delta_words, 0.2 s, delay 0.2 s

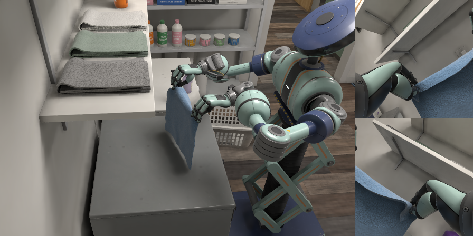R 9 755 1172, -61 76 -23, -71 -65 -27, 0, tips 15 41 124, 22 55 127, 5 45 122, -13 47 122. L 94 754 960, -60 77 -22, 72 64 27, 0, tips 22 -44 123, 24 -59 127, 5 -49 124, -12 -47 122. Camera 1036, 1 62 78, 100 -2 0

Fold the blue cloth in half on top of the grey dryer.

R right 0t505531483i496474488m500497498r500500500 L right 1 away 1t497472484i495524489m500507496r500500500
